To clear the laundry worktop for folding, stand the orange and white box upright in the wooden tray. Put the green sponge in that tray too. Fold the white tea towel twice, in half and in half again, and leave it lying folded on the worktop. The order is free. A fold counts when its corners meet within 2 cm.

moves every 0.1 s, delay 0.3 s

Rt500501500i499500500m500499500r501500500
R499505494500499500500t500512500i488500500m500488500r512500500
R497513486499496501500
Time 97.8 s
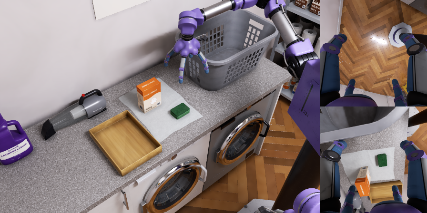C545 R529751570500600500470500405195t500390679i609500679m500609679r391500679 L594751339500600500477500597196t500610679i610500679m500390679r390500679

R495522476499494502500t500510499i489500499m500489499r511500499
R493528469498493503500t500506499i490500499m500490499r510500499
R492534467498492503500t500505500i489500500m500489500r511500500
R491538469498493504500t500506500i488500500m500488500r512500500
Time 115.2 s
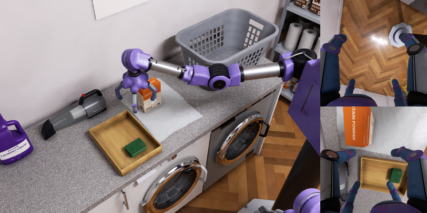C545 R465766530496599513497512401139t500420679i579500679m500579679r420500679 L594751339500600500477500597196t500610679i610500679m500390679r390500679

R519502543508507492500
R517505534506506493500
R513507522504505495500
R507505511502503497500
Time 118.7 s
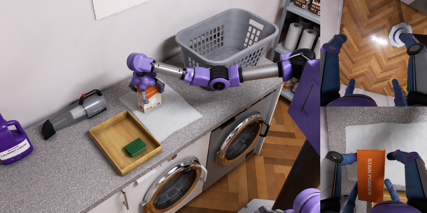C545 R479784562513595529487531406108t500437679i564500679m500565679r436500679 L594751339500600500477500597196t500610679i610500679m500390679r390500679

Rt500506500i494500500m500494500r505500500
Rt500501500i494500500m500494500r505500500
Ri494500500m500500499r505500500
Ri499500500r505500500
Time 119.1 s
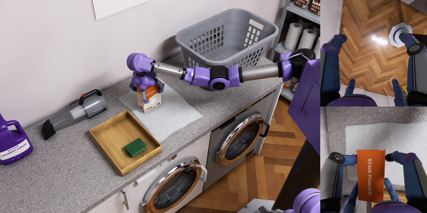C545 R479784562513595529487531406096t500443679i558500679m500559679r442500679 L594751339500600500477500597196t500610679i610500679m500390679r390500679

Rt500504499i495500499m500495499r504500499
Rt500509498i488499497m500487498r510500497
Rt500514497i481499495m500480496r517500495
Rt500513497i480499494m498481495r517501495
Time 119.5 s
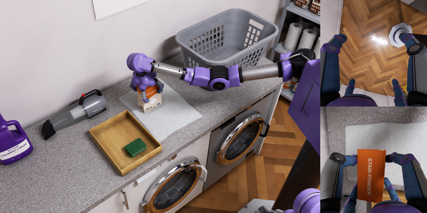C545 R479784562513595529487531406093t500444679i555501680m500557679r446500679 L594751339500600500477500597196t500610679i610500679m500390679r390500679

Ri482497494
Rm496485496r514504496
Ri484495496m495485496
Ri484494496
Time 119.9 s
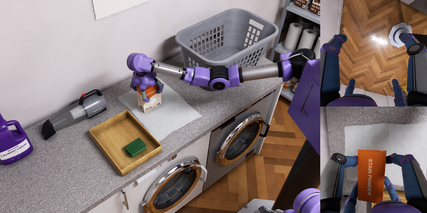C545 R479784562513595529487531406084t500448679i552502679m503552678r450498678 L594751339500600500477500597196t500610679i610500679m500390679r390500679

R499494500501499500500
R499484500501498500500
R496475497500494500500i484493495m494485496r514505496
R492470492500489500500
R489473487500484500500i484492495r514506496
R487477484500482500500
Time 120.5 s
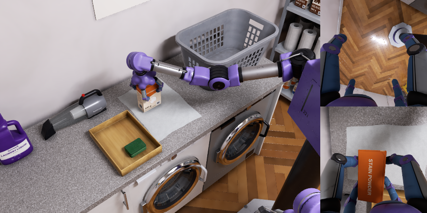C545 R478780562513595530489531406083t500449679i551503679m503551678r451498678 L594751339500600500477500597196t500610679i610500679m500390679r390500679

R487481483500482500500i484491495m493485496
R486484481500482501500
R486487480500481501500i484490495r515507496
R486488480501481500500
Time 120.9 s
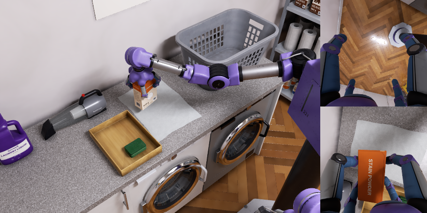C545 R473770557506595532511531406083t500449679i551503679m502551678r451498678 L594751339500600500477500597196t500610679i610500679m500390679r390500679

R486489480501482500500
R486492478500482500500t500511496i484489494m492485495
R486494478500482500500
R486496477500481501500
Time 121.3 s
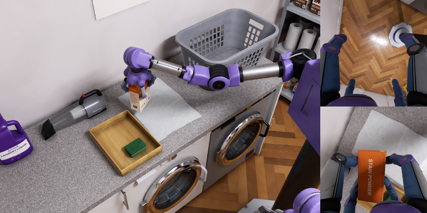C545 R467765549497595533537531412083t500449679i551503679m502551678r451498678 L594751339500600500477500597196t500610679i610500679m500390679r390500679

R486496476500481501500i485488495m491485495r515508495
R487497476500482500500
R487497476500482500500
R488499476499482501500
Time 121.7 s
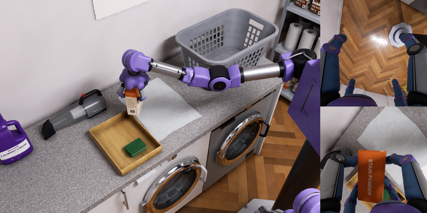C545 R461763539488595531559531426083t500449678i551503678m502551678r450498678 L594751339500600500477500597196t500610679i610500679m500390679r390500679

R488500475499482501500
R488501475500482501500
R489502475500481501500t500511497m490485495r515509495
R489505475500481500500
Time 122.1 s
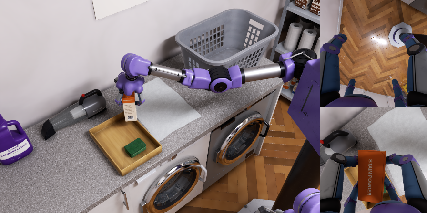C545 R456763530482595527575531441083t500449678i551502678m502551678r451498678 L594751339500600500477500597196t500610679i610500679m500390679r390500679

R489510476500482500500
R489514476500483501500
R491517481500486501500
R493519487500491500500m489485495r514510495
